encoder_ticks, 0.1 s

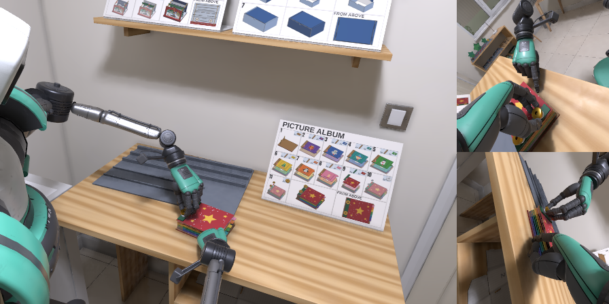R joints 43 18 -67 84 56 -34 -46, 478 123 0, 40 20 -90, 0 98 22, 0, tips 33 78 94, 29 110 122, 6 40 64, -10 37 59, -22 37 54. L joints 67 74 -83 98 115 -49 -65, 444 277 66, 2 -2 -100, -31 95 -2, 17, tips 15 -32 125, 24 -66 126, 6 -63 126, -9 -41 66, -21 -39 59. Torso joints 298. Base. Camera 171 -475 679, 42 78 -45, 89 -44 8
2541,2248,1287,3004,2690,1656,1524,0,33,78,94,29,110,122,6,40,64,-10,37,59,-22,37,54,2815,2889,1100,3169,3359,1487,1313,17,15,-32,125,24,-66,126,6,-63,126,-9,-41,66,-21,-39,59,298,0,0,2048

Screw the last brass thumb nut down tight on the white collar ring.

2542,2246,1286,3002,2688,1655,1524,0,33,78,94,29,111,121,6,40,64,-10,37,59,-22,37,55,2815,2887,1100,3167,3360,1487,1310,0,16,-44,121,23,-51,123,6,-54,123,-10,-41,63,-21,-39,57,298,0,0,2048
